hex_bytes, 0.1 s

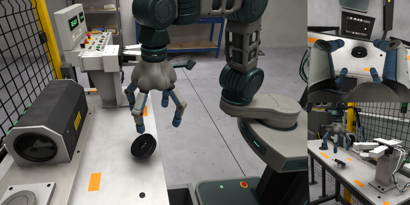R -1 311 434, 0 100 0, -49 0 -87, 113, tips 0 -66 157, 66 0 158, 0 66 158, -66 0 157. Camera 458, 0 53 85, 100 0 0

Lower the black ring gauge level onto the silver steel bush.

7E182983B83F8518005098008197F77E68008018007D680082D8007FF
